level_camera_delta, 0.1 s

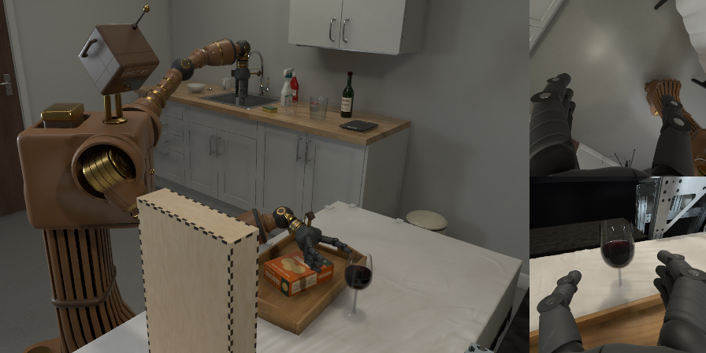R 229 723 1211, 63 18 -75, -76 0 -64, 112, tips 0 -65 145, 23 64 147, 0 64 147, -23 64 147. L -100 438 2217, 0 100 0, 9 0 -100, 126, tips 0 76 145, 23 -74 147, 0 -74 147, -23 -74 147. Camera 1618, 1 36 93, 100 -3 0

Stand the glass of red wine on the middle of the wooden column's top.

R513504483500500500490t500505500i500496500m500495500r500495500 L499500500
